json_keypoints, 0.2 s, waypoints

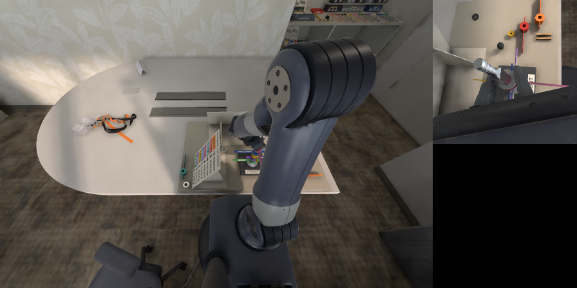R 404 -64 242, 21 -59 -78, -94 -33 0, 32. Base. Head 0 56. Camera 12 154 818, 56 0 -83, 0 -100 0
{"arm": {"points": [378.6, 7.8, 335.1, 428.4, -55.0, 242.0, 379.2, -72.2, 241.9]}, "base": [0.0, 0.0, 0.000], "head": [-0.002, 0.979]}

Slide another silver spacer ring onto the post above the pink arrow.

{"arm": {"points": [379.0, 8.4, 329.7, 424.3, -56.0, 236.7, 384.1, -70.1, 236.6]}, "base": [0.0, 0.2, 0.000]}
